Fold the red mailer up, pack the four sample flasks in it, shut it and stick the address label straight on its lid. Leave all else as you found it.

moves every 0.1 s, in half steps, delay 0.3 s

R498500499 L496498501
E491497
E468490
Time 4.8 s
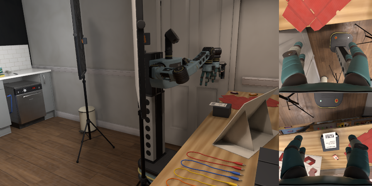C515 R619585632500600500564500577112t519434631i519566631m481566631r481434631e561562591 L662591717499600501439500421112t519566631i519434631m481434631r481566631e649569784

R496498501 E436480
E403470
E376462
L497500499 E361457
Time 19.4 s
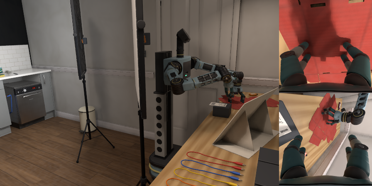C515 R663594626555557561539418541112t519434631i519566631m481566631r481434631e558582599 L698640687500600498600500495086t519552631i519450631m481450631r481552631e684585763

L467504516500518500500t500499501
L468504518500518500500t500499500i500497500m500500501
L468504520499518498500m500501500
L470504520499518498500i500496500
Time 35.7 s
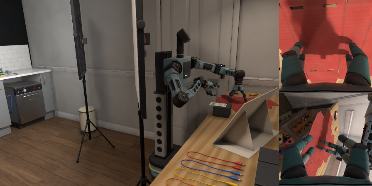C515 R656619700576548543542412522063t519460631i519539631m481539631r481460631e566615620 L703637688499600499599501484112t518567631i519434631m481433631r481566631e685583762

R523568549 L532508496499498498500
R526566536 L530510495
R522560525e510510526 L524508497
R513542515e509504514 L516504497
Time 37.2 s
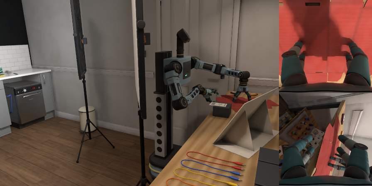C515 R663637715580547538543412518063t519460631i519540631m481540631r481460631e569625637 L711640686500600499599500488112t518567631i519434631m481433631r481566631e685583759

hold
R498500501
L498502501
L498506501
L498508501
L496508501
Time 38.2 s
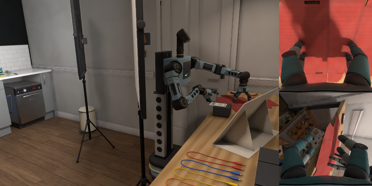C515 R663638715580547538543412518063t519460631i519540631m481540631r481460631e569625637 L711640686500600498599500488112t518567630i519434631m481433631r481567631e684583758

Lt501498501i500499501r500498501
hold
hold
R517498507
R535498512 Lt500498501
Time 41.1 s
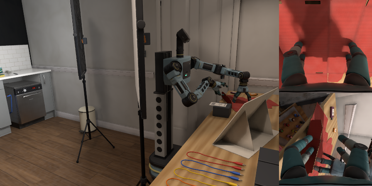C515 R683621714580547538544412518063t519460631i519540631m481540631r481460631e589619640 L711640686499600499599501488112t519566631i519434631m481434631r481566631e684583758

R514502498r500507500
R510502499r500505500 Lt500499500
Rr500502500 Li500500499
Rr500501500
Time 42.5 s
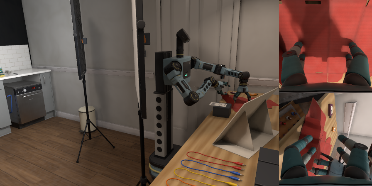C515 R687621714580547538543412518063t519460631i519540631m481540631r481465631e592617640 L711640686500600498599500488112t519566631i519434631m481434631r481566632e684583758

R489498505r500494501
R477498507 Lr500497500
R469500507r500496500 Li500500499
R464504507
R466508506r500499500
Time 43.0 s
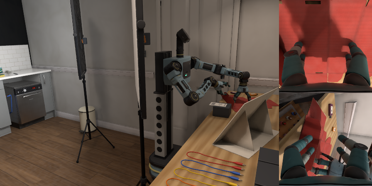C515 R687621714580547537543412518063t519460631i519540631m481540631r481460631e591618641 L711640686500600498599500488112t518566631i519434632m481434631r481566632e684583758

R468512504
R474510504r500501500
Rr500502500 Lm500501501
Rr500503500 Lt500498500
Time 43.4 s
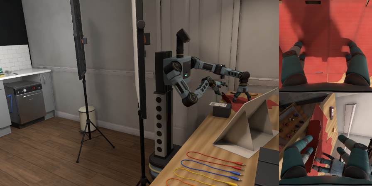C515 R681621715580547537543412518063t519460631i519540631m481540631r481456631e588620641 L711640686500600498599500488112t518566631i519434631m481434631r481566631e684583758

Rr500504500
hold
Rr500504500 Lr500498501
Rr500504500 Li500500501m500502500
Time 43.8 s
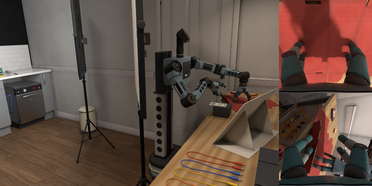C515 R678622715580547537543412518063t519460631i519540631m481540631r481457631e586621640 L711640686500600498599500488112t518566631i519434631m481434631r481565631e684583758

Rr500505500
hold
Rr500505500 Li500501501m500502501
Lt501499501
hold
R498500501r500504500 Li500501500
R492504500r500504500 Lr500498502
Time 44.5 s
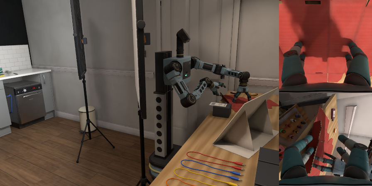C515 R678622715580547537543412518063t519460631i519540631m481540631r481459631e586621640 L711640686500600498599500488112t518566631i519433631m481434631r481566631e684583758

R486508502
R482514501
R480516502 Lt500499500r500498501
R482518501r500498500
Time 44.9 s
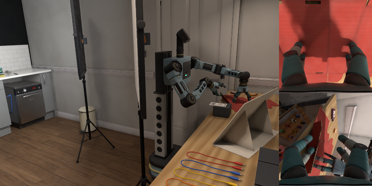C515 R678623716580547538543412518063t519460631i519540631m481540631r481461631e585621640 L711640686500600498599500488112t519566631i519434631m481434631r481566631e684583758

R484516501 Lm500502500
R490512501 Lr500498500
hold
Rr500499500
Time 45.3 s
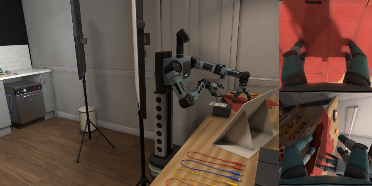C515 R674626716580547537543412518063t519460631i519540631m481540631r481462631e582622640 L711640686500600498599500488112t519566631i519434631m481434631r481566632e684583758

Li500501500
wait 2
L501504502
R500498500 L504500501t499498500
R500496500 L508498498t499498501
R502494499 L511498496m500501502
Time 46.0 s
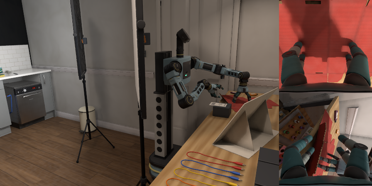C515 R674627716580547538543412518063t519460631i519540631m481540631r481461631e581623640 L711641686500600498599500488112t519566631i519434631m481434631r481566631e684583758

R502494499 L513498494i500502501
R502494499 L514498491i500501501m500501501r500501500
L515498489500502500500t501501499
R500496500 L515498489i500499500r500502499
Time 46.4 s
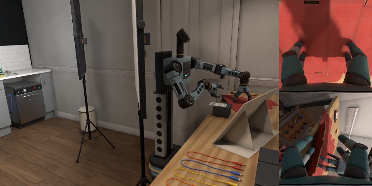C515 R674626716580547538543412518063t519460631i519540631m481540631r481461631e582623640 L713640686500600498599500488112t518564632i519434631m481434631r481564632e684583757

R502496499 L514500490t501502499
R502494499 L512502492m500500499
L510506493t500501500m500499499
R500496500 L507510496r500501500
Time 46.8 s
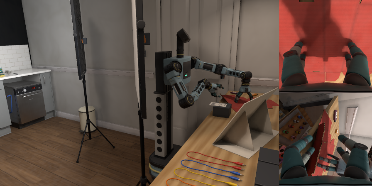C515 R674626716580547538543412518063t519460631i519540631m481540631r481461631e582622640 L716640684499600499599500487112t519565631i519434631m481435632r481565631e684582754

L505510496
hold
Li500502500
L500508500t499500500
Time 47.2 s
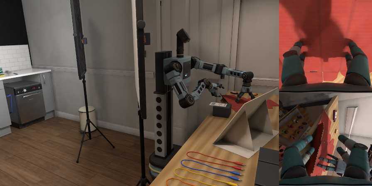C515 R675625716580547538543412518063t519460631i519540631m481540631r481461631e582622640 L717640683500600499599500487112t519566631i519433631m481434631r481566631e684582752

Li500503501
Lm500502501r500502499
Li500504502
R504498499
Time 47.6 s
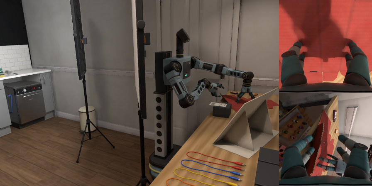C515 R675625716580547538543412518063t519460631i519540631m481540631r481461631e583622640 L717641683500600498599500487112t519566631i519432630m481433630r481565631e684582752

R510494499 Lt500501500
R518488499 Li500505501m500503501
R524484497 Li500505501
R530484495 Li500505502
R535486491 Lm500502501
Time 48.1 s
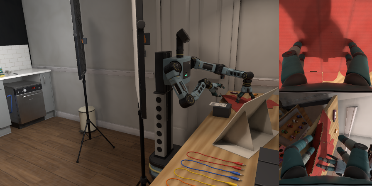C515 R676624716580547538543412518063t519460631i519540631m481540631r481461631e584622640 L717641683500600498599500487112t519566631i519433631m481433631r481566631e684582752

R538490493
R539494492 Lt499499500m500502502
R540498494
R540502494e525486501 Lr500501500
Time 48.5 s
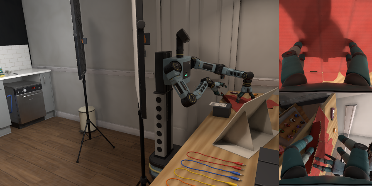C515 R682622715580547537543412518063t519460631i519540631m481540631r481459631e588620641 L717641683500600498599500487112t519567631i519434631m481434631r481567631e684582752

R538506495e521486502
R534510494r500501500e517490501 Lt500499501
R528512496e512494505 Lm500502500
R522514497r500502500e509496503 Lt501498501r500499501
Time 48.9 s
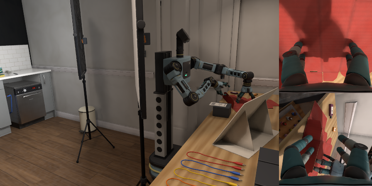C515 R687622714580547538543412518063t519460631i519540631m481540631r481459631e591618641 L718640683499600498599500487112t518567631i519434631m481434632r481567631e684582752

R518510497
Li500502501m500502500r500498501
R506504498 Lt500497501
Rr500502501 Lr500497500
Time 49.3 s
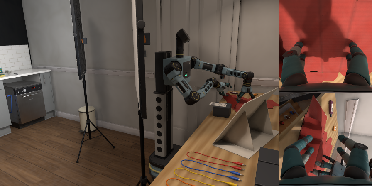C515 R692623713580547537544412518063t519460631i519540631m481540631r481459631e594617642 L718640683499600498599500487112t518567631i519435631m481434632r481568631e684582752

Li500502501
hold
Lt501497501m500502501r500497501
hold
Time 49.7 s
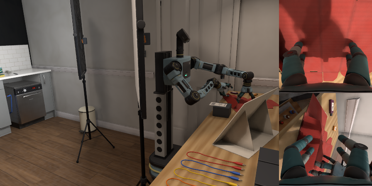C515 R693624713580547537544412518063t519460631i519540631m481540631r481460631e594617642 L718640683500600498599500487112t518567631i519434631m481434631r481567630e684582752

hold
R506504498
R510508497499502498500 Lm500502501
R511508496 Lr500497502
R513508496
R514508498 Li500501500
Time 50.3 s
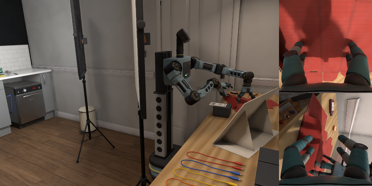C515 R693624713580547537544412518063t519460631i519540631m481540631r481460631e594617642 L718640683500600499599500487112t519566631i519434631m481434631r481567630e684582751

R512506498r500498500
Lt500498501
Rr500496501 Lm500499500r500497501
R506504498r500495501 Li500499500
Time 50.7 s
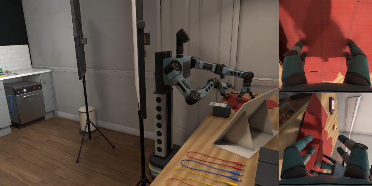C515 R694625713580547536544412517063t519460631i519540631m481540631r481464631e595616643 L718640683500600498599500487112t519566631i519435632m481435632r481566631e684582751

Rr500494501
Lt499498501r500497501
Rr500494501
Rr500493501 Lt499499500i500499499m500499499
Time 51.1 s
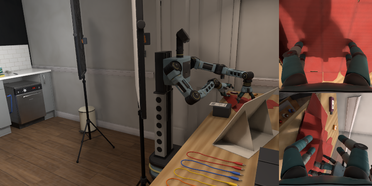C515 R695625713580547536544412517063t519460631i519540631m481540631r481463631e595616643 L718640683500600498599500487112t519566631i519435632m481435632r481566631e684582752

Lt500499500i500498499
Rr500492501
hold
R503506497
R501502498r500491500 Li500498499
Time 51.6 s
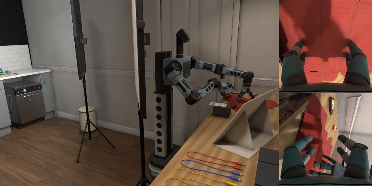C515 R695625713580547536544412518063t519460631i519540631m481540631r481462631e595616643 L718640683500600498599500487112t518566631i519435631m481435631r481566631e684582752

R496498499
R487492500r500491500 Li500497499
R477488501r500491500 Lm500499499r500497500
R467484502 Lm500499500
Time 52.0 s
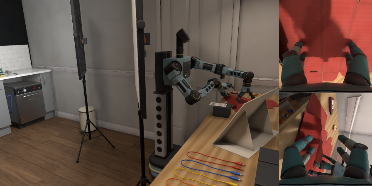C515 R695624713581547536544412518063t519460631i519540631m481540631r481462631e595616643 L718640683500600498599500487112t518566631i519435631m481434631r481566631e684582752

R461484503 Lt501500500i500498500r500498500
R457488505 Lt500501500
R456496507r500498500
R456502507r500501500 Lr500499501
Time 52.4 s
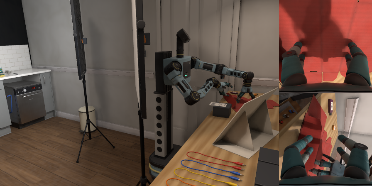C515 R691622713581547536543412518063t519460631i519540631m481540631r481456631e594617642 L718641683500600498599500487112t518565631i519434631m481434630r481565631e684582752

R459506508r500503500
R462512507r500505500
R470510505r500505500
Rr500504500
